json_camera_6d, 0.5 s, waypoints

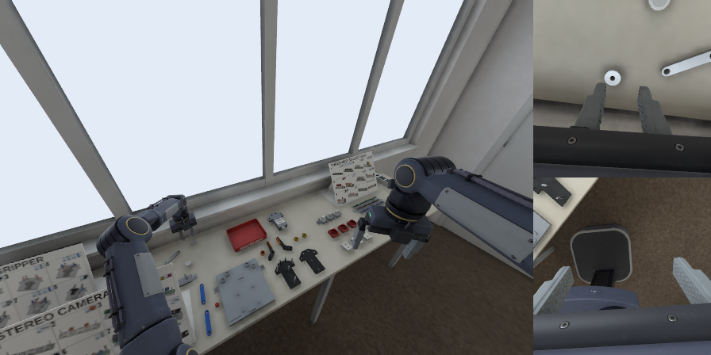R 292 181 455, 0 84 55, 97 13 -20, 110. L -398 295 900, 0 83 55, -86 28 -43, 35. Base. Camera 830, 0 -83 -55
{"right": {"position": [0.292, 0.181, 0.455], "rotation": [0.235, -0.535, 0.812, 0.972, 0.129, -0.197], "gripper": 0.110}, "left": {"position": [-0.398, 0.295, 0.900], "rotation": [0.510, 0.477, -0.716, -0.860, 0.278, -0.428], "gripper": 0.035}, "base": [0.000, 0.000, 0.000]}

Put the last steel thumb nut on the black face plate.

{"right": {"position": [0.292, 0.181, 0.455], "rotation": [0.236, -0.534, 0.812, 0.972, 0.130, -0.197], "gripper": 0.110}, "left": {"position": [-0.391, 0.345, 0.952], "rotation": [0.506, 0.583, -0.636, -0.860, 0.281, -0.426], "gripper": 0.035}, "base": [0.000, 0.000, 0.000]}
